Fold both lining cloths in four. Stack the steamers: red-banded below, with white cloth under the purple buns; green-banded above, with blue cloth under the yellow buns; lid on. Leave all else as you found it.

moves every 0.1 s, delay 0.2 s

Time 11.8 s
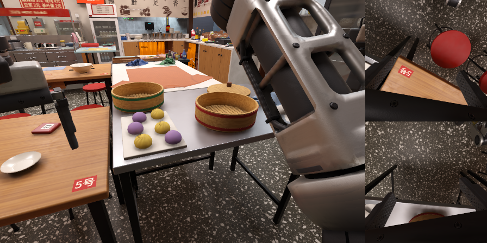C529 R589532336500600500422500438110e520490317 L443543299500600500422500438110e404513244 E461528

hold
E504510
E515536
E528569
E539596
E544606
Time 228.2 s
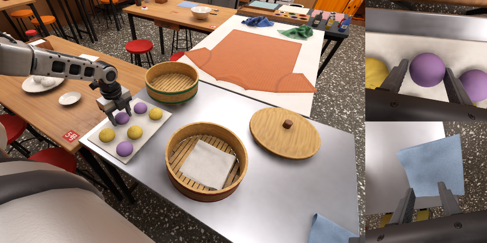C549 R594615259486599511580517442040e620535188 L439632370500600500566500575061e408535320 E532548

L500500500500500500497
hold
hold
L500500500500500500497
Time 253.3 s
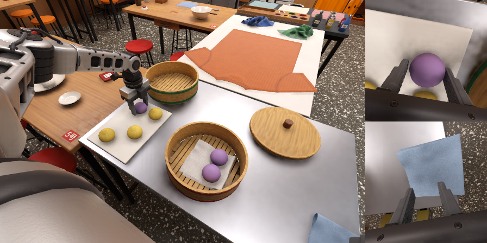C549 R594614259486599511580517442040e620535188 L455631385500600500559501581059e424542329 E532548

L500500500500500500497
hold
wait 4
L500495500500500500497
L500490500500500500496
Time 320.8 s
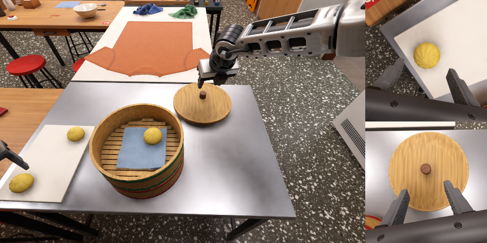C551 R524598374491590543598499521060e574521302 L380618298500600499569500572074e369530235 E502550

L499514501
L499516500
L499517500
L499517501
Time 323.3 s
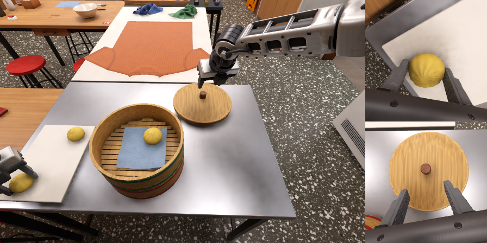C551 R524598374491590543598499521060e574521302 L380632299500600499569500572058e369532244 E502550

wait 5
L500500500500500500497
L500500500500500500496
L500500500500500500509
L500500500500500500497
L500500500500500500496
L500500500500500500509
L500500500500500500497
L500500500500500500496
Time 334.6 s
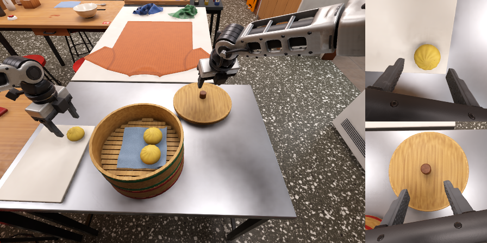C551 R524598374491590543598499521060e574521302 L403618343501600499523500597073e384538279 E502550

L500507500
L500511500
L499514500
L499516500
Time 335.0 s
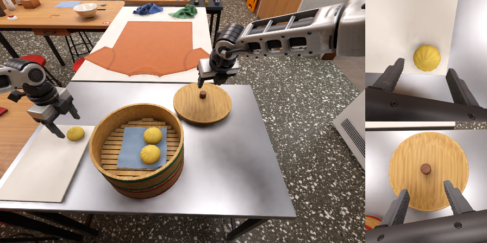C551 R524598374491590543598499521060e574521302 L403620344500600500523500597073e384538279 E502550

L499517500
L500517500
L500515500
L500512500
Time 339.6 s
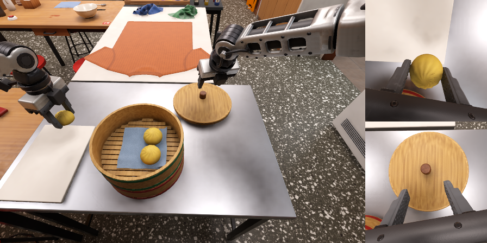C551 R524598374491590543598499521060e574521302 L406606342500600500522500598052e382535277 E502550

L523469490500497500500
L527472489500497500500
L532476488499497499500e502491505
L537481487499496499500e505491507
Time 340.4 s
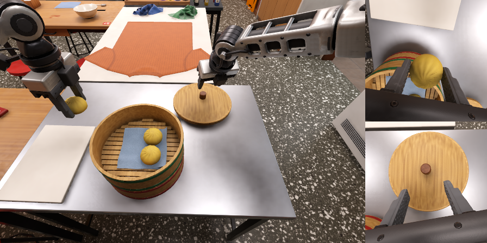C551 R524599374491590543598499521060e573521302 L430585332500600500513500599052e382527278 E502550

L540501485499496499500e513498516
L537503486499497499500
L534509486500497500500
L532516486500497500500
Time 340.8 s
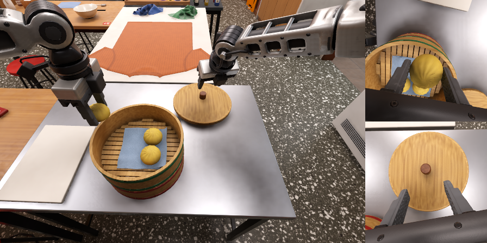C551 R524599374491590543598499521060e573521302 L447585326500600500507500600052e387527284 E502550

L527523488
L520526492500498499500
L512527495
L506526497
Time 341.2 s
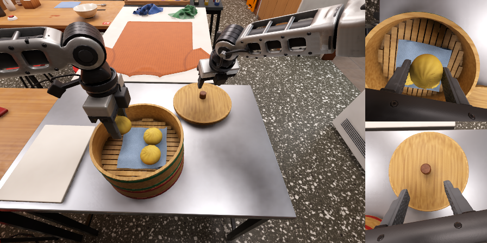C551 R524598374491590543598499521060e574521302 L460593320500600499504501600052e394530291 E502550

L503523499
L501521500
L500519500e504506502
L500516500e503502502
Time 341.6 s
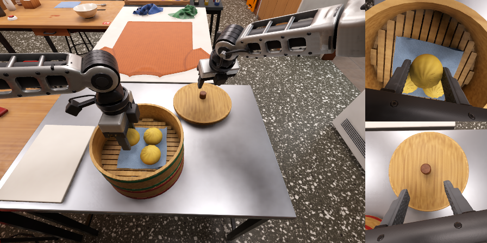C551 R524598374491590543598499521060e574521302 L463603319501600499502501600052e396535292 E502550

L500512501e502504501
L500510500
L499507500
L499505500
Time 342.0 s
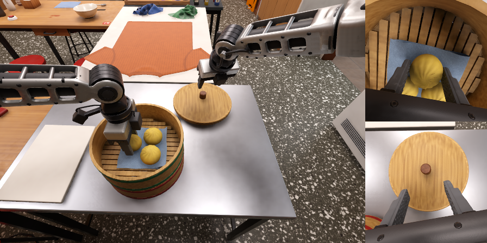C551 R524598374491590543598499521060e574521302 L463610319501600499502501600052e397537293 E502550

hold
hold
hold
L501500500500500500518
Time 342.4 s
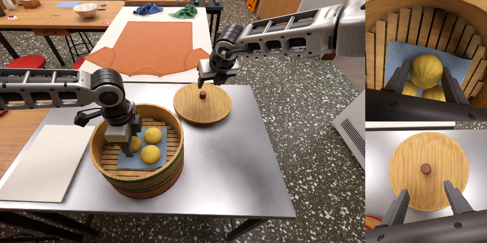C551 R524598374491590543598499521060e574521302 L462612319501600500502500600052e397539293 E502550

hold
L500500500
hold
hold
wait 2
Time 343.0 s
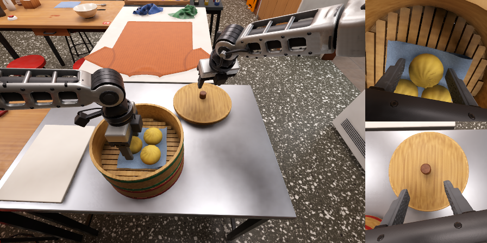C551 R524598374491590543598499521060e574521302 L463612319501600500502500600070e398539293 E502550

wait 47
L500495500
L500489500
L500483500
L500479500
L500476500
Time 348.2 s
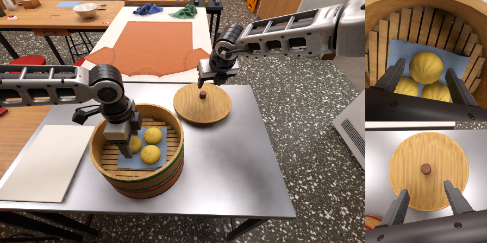C551 R524598374491590543598499521060e574521302 L463609319501600500502500600070e397538293 E502550

L499475500
L497474500500501501500
L492475500500501501505
L482475499500501500500
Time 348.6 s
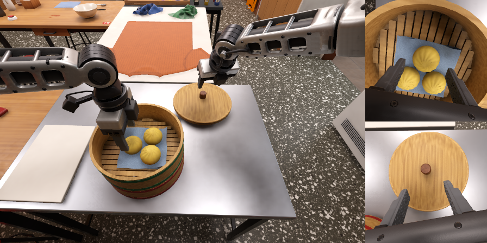C551 R524598374491590543598499521060e574521302 L462598319501600500503500600070e396534292 E502550

L473475498500502500500
Re500500500 L469479497500502500497e478488477
L467485497500502500500
L467490497500503500500
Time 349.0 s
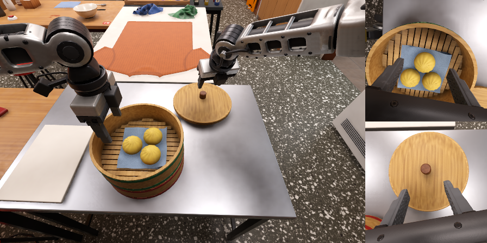C551 R524598374491590543598499521060e574521302 L454587319500600500505500600075e390529287 E502550

L467493496499503500500
L465495495499503500500
L464496494500503500500
L462496493500504501500
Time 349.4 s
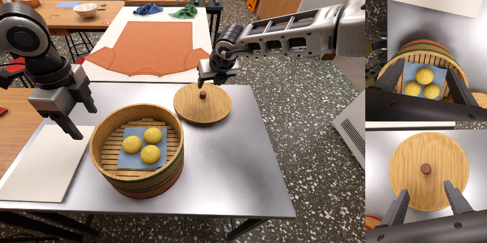C551 R524598374491590543598499521060e574521302 L439583317501600500509500600072e381527276 E502550

L460497493500504501500
L459497493500503500500
L458498492500503500500
L458499492500503500500
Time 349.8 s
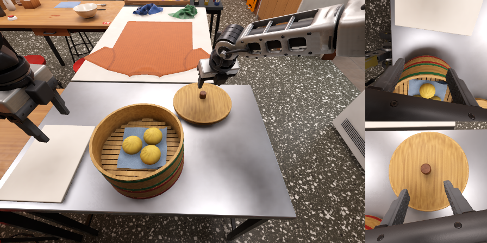C551 R524598374491590543598499521060e574521302 L422581314501600500515500599072e374527263 E502550

L460499492500503501500
L468499493500502501500
L476500495500501500500
L487500498
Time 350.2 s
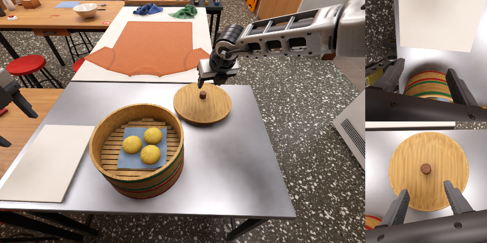C551 R524598374491590543598499521060e574521302 L405581311500600500519500598072e370528249 E502550

hold
L500500500
hold
R499500500500500500503
R499504502
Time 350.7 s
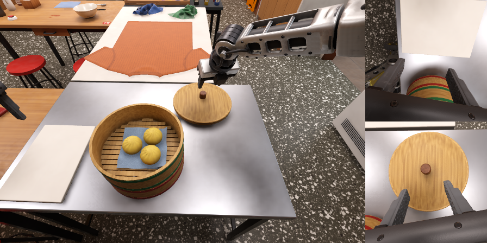C551 R524598374491590543598499521060e574521302 L400581310501600500520500598072e369529245 E502550

R499508505500500500493
R499513507
R498516509500500500497
R497518510
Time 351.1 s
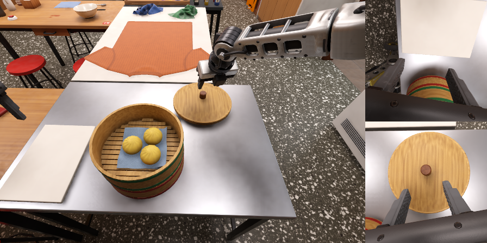C551 R523601376491590543598499521057e573522302 L400581310501600500520500598072e369529245 E502550

R497519510
R497519510
R498517510500500500497
R498514508500500500507
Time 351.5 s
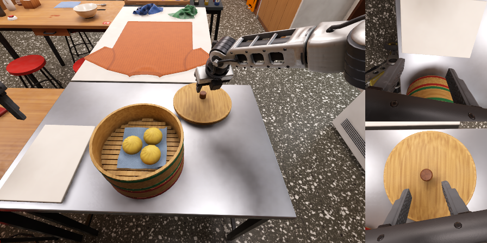C551 R522609380492590543598499521053e568529304 L400581310501600500520500598072e370529245 E502550

R499510505
R500505503
hold
hold
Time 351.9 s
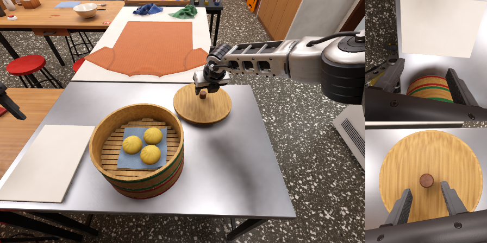C551 R522614383492590543598499521050e563536304 L400581310501600500520500598072e370529245 E502550

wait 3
R500501500
R499503501
R499505502
R499505503
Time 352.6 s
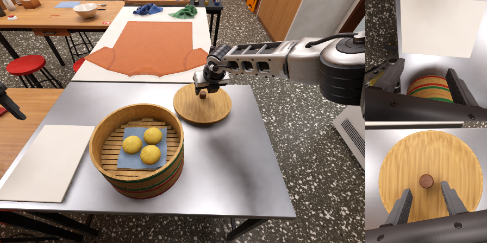C551 R522614383492590543598499521050e562536304 L400581310501600500520500598072e370529245 E502550

R500505503
R500506502
R499505502
R499505502
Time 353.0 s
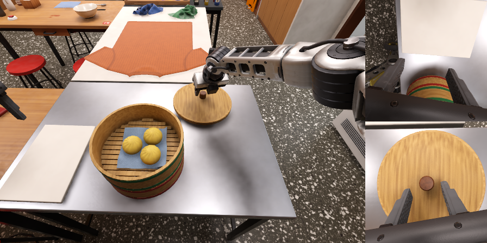C551 R521616384492590543598499521050e561539304 L400581310501600500520500598072e370529245 E502550

R499505503
R500506503
R500505502
R499505502
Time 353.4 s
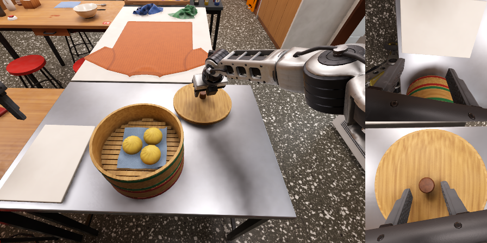C551 R521619385492590543598499521050e558541304 L400581310501600500520500598072e370529245 E502550

R499505503
R500505503
R499505503
R499505502
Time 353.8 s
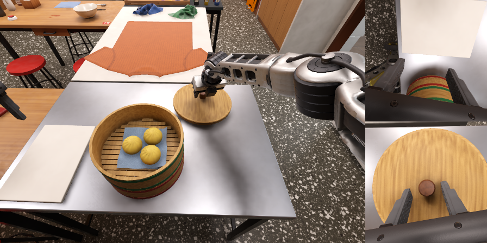C551 R521621386492590543598499521050e556544303 L400581310501600500520500598072e370529245 E502550

R499505502
R500503502
R500502501
hold
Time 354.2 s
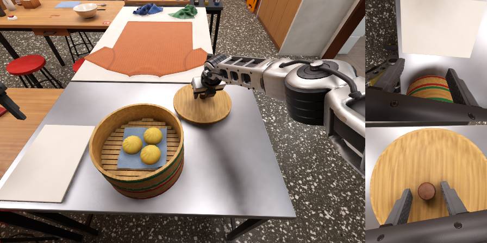C551 R521623388492590543598499521050e552547303 L400581310501600500520500598072e370529245 E502550

hold
R500500500501500500460
R500500500501500500460
R500500500500500500460
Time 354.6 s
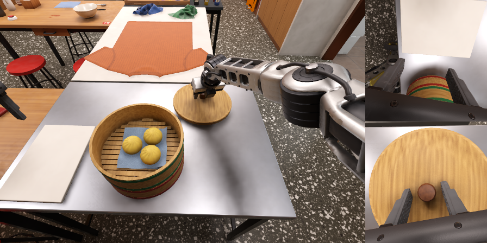C551 R521624388492590543598499521050e552547303 L400581310501600500520500598072e369529245 E502550

R500500500500500500490
R500500500500500500490
R500500500500500500490
hold
